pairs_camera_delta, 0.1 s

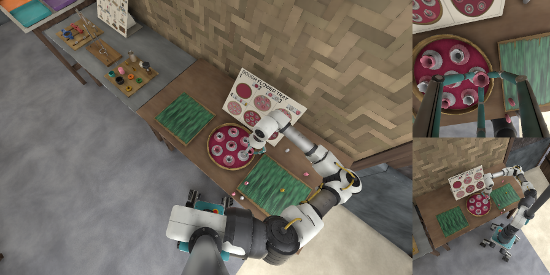R 249 77 1038, 1 40 92, 14 91 -40, 34, tips 0 -24 199, 21 12 199, -20 11 199. Base. Camera 1077, -1 -39 -92

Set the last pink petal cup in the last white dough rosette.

position x=-24 y=+5 z=+9 rotation rx=-0.1 ry=-1.2 rz=-2.2 grip=-15 thumb thumb_x=+0 thumb_y=+8 thumb_z=-2 index index_x=-7 index_y=-6 index_z=-2 middle middle_x=+8 middle_y=-7 middle_z=-2 | base forward=+0 left=+0 turn_left=+0.0
